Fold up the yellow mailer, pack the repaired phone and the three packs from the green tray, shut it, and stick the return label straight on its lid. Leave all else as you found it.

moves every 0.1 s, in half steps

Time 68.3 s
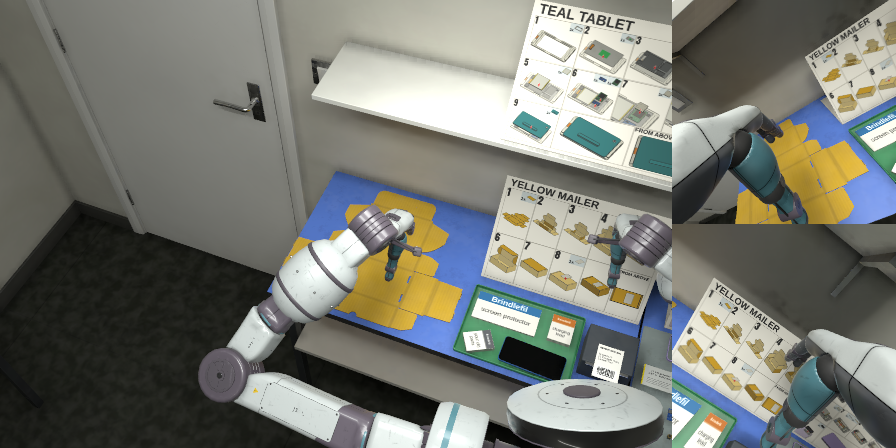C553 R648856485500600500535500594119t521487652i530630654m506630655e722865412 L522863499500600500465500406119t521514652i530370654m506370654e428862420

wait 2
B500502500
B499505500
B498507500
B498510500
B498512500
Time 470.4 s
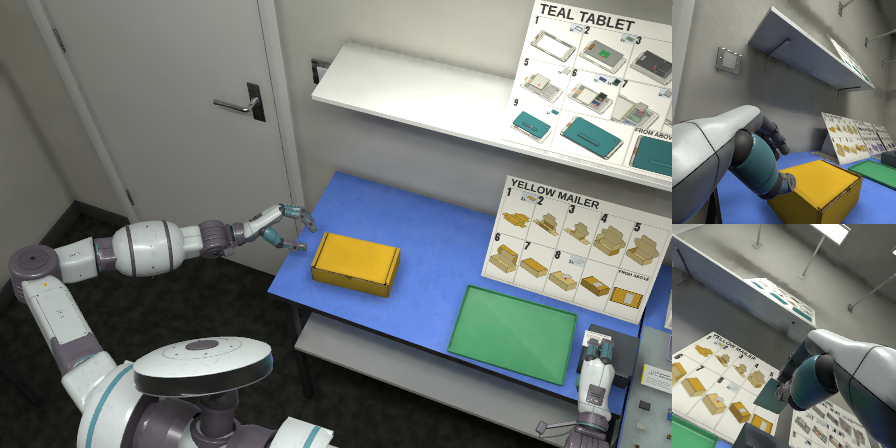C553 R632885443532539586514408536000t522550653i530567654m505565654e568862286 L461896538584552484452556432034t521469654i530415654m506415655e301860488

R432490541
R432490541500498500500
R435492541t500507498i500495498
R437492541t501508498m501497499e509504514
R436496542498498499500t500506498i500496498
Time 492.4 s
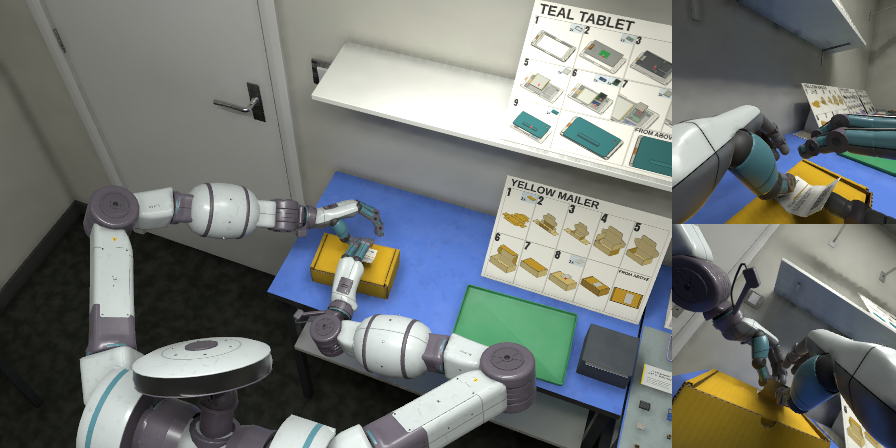C553 R497899518527557577527418551043t522548652i529612656m505611657e577864415 L506901538565571472430540441034t521469653i530415654m506415655e353830509

Ri500503499m500505499
Rm500504500 Lt495503500
hold
hold
hold
R500502503
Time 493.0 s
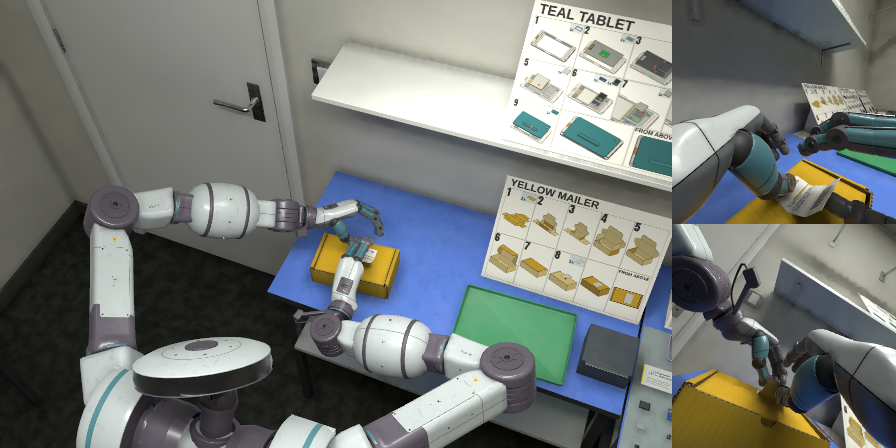C553 R497899518527557577527418551047t522548652i529614655m505616657e577864415 L506901538565571472430540441034t521469653i530415654m506415655e353830509

hold
hold
hold
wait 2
Lt496503500
hold
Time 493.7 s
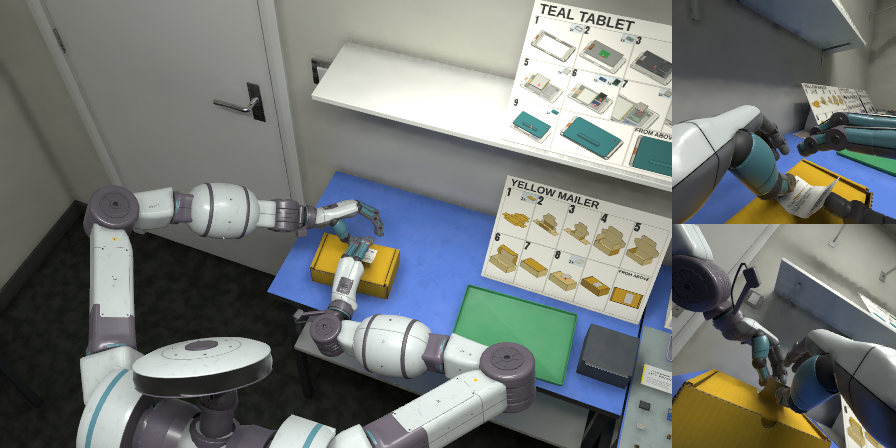C553 R497899518527557577527418551047t522548652i529614655m505616657e577864415 L506901538565571472430540441034t521469653i530415654m506415655e353830509

hold
hold
hold
hold
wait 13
R502496504t500492501i501498500m501502498
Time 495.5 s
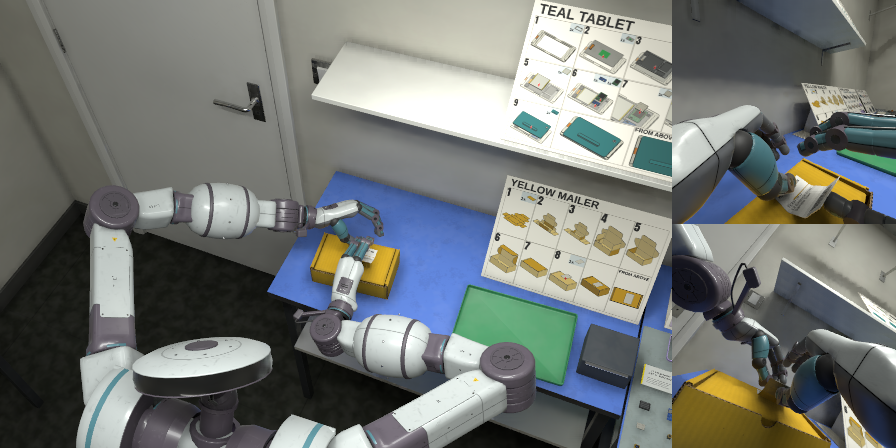C553 R497899518527557577527418551047t522548652i529614655m505616657e577864415 L506901538565571472430540441034t521469653i530415654m506415655e353830509

R505492507i501494500m501499498
R505490510i501491500m501495498
R506490508t500494501i500490500m501491499e502486501
R505490510i500489500m500489500
R505490510t500496500i500489500m500489500
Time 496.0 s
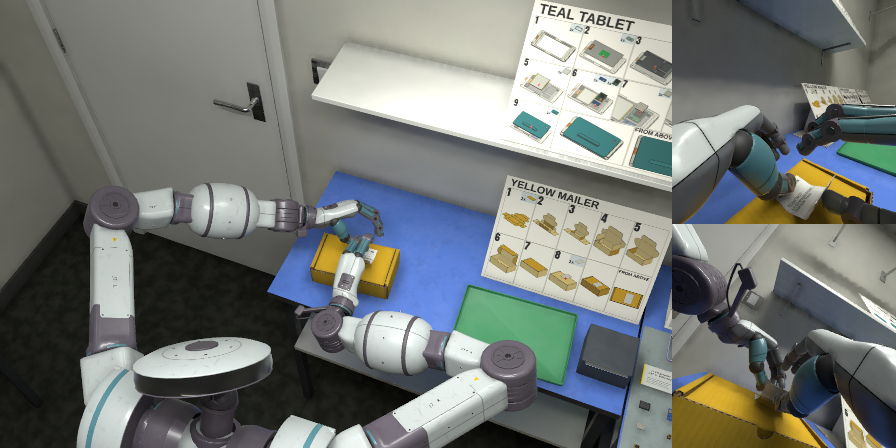C553 R498897520527557577527418551047t522538654i530602655m506608655e577862415 L506901538565571472430540441034t522469653i530415654m506415655e353830509

R505490510t500497500i500495500m500489500e502504494
R505492507i500496500m500489500e504512490
R503494503t499486500i500496500m500491500
Rt500487500i500497500m500495500
Rt499485499
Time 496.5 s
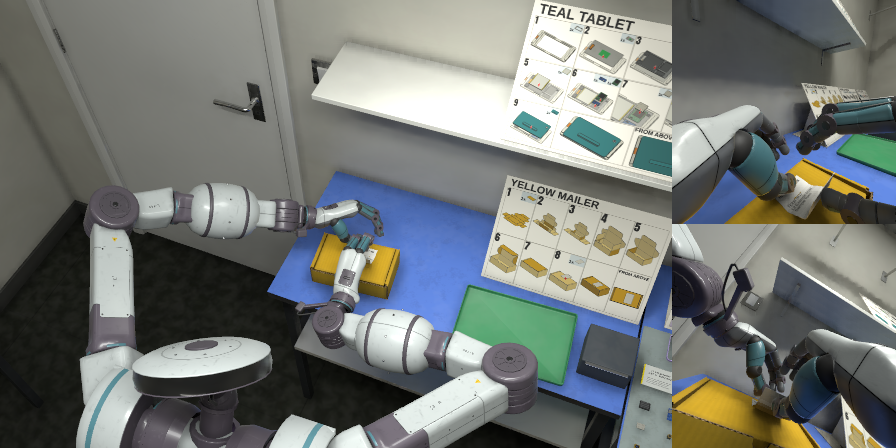C553 R498895521527557577527418551046t522527654i530594655m506593655e577863414 L506901538565571472430540441034t522469653i530415654m506415655e353830509

Rt500489499
hold
R502502501
Rt500499500
Rt500501500
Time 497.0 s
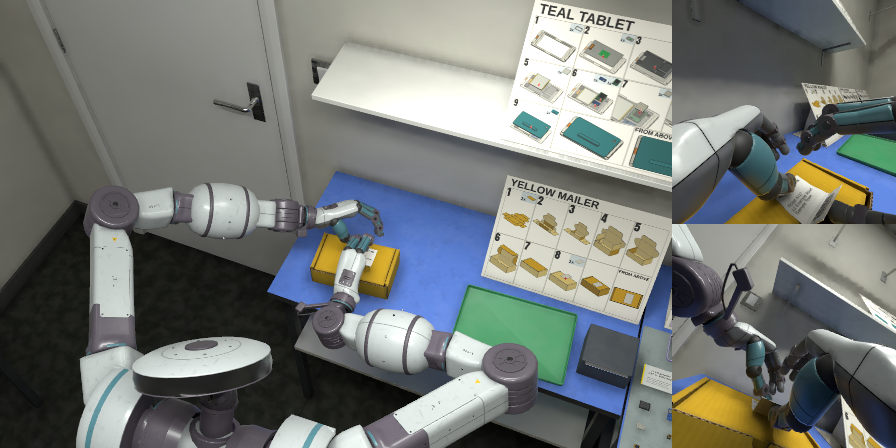C553 R499895521527557577527418551056t521516653i530594655m506593655e577863414 L506901538565571472430540441034t521469653i530415654m506415655e353830509

Rt500503500
Rt500504501 Lt495503501
Rt500504501
Rt499504501
Rt499503500 Lt495504500
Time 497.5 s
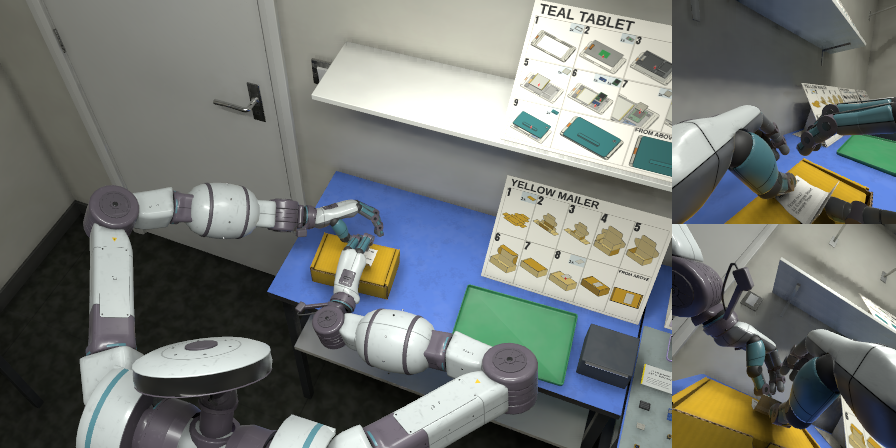C553 R498895521527557577527418551052t522521654i530594655m506593655e577863414 L506901538565571472430540441033t521469654i530415654m506415655e353830509

Rt499503500
hold
hold
hold
Rt499500499
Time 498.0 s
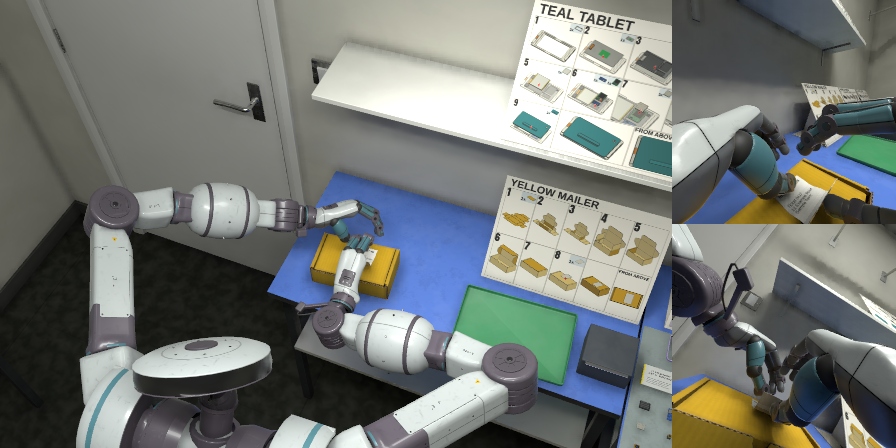C553 R498895521527557577527418551049t522524654i530594655m506593655e577863414 L506901538565571472430540441034t521469653i530415654m506415655e353830509

hold
hold
hold
Rt499499500
Lt495504499
